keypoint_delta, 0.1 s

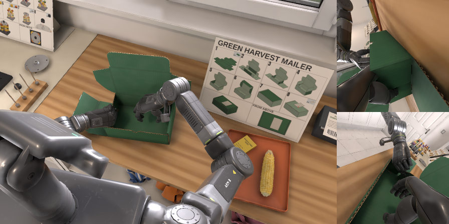R -100 898 579, 0 100 3, -98 0 18, 50, tips 15 14 124, 21 79 126, 4 79 125, -12 80 122, -27 82 110. L -253 911 634, 19 43 88, -98 1 21, 0, tips 15 -42 124, 17 -53 125, 6 -45 62, -10 -43 56, -22 -42 51. Base. Camera 1728, -2 83 56, 100 3 0

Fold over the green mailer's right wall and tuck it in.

R494538501499501494499501496t500500499i500500500m500500500r500499500l500500500 L497510500502494503502494503t504462478i509541471r500500500l500500500 B500500500
